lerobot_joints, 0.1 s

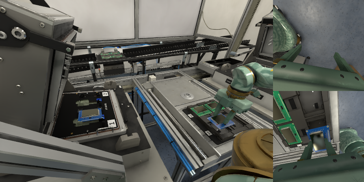R joints 86 130 -85 113 -105 92 67, 205 -595 891, 4 7 -100, -92 38 0, 39. L joints 41 -1 132 106 13 -104 -117, 40 473 559, 0 0 -100, 27 96 0, 110. Torso joints 222. Base. Head -42 33. Camera 184 -60 1276, 62 -56 -55, -67 -74 0
{"right_j1.pos": 85.6, "right_j2.pos": 129.5, "right_j3.pos": -84.9, "right_j4.pos": 112.8, "right_j5.pos": -105.4, "right_j6.pos": 91.9, "right_j7.pos": 67.1, "right_grip.pos": 35, "left_j1.pos": 41.1, "left_j2.pos": -0.7, "left_j3.pos": 131.9, "left_j4.pos": 105.6, "left_j5.pos": 12.7, "left_j6.pos": -103.7, "left_j7.pos": -116.7, "left_grip.pos": 100, "t1.pos": 222.3, "forward.pos": 0.0, "left.pos": 0.0, "turn_left.pos": 0.0, "pan.pos": -41.9, "tilt.pos": 33.0}

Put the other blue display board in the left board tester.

{"right_j1.pos": 86.5, "right_j2.pos": 128.5, "right_j3.pos": -80.3, "right_j4.pos": 121.1, "right_j5.pos": -107.0, "right_j6.pos": 96.1, "right_j7.pos": 75.5, "right_grip.pos": 26, "left_j1.pos": 41.0, "left_j2.pos": -0.8, "left_j3.pos": 131.8, "left_j4.pos": 105.5, "left_j5.pos": 12.6, "left_j6.pos": -103.5, "left_j7.pos": -116.7, "left_grip.pos": 100, "t1.pos": 222.9, "forward.pos": 0.0, "left.pos": 0.0, "turn_left.pos": 0.0, "pan.pos": -41.8, "tilt.pos": 33.0}
